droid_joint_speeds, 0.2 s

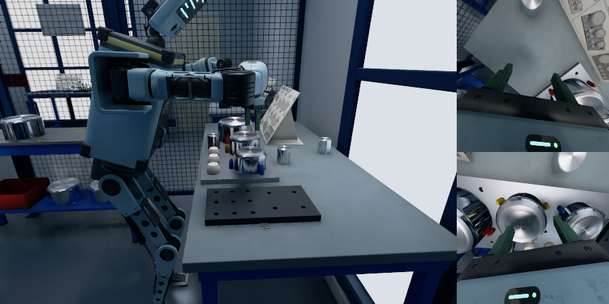R joints 107 16 -85 96 88 -94 61, 455 -20 152, 0 0 -100, 33 -94 0, 80. L joints 142 89 -114 121 -94 93 -114, 382 466 191, 14 10 -99, 57 -82 0, 80. Torso joints 462. Base. Camera 313 -1042 406, 3 94 -34, 100 -4 -1

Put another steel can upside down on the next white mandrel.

[-0.01, 0.07, 0.00, -0.66, -0.04, 0.04, -0.22, 0.27, -0.01, 0.00, -0.01, 0.00, 0.00, -0.01, 0.00, 0.27, 0.002, 0.000, 0.000, 0.00]
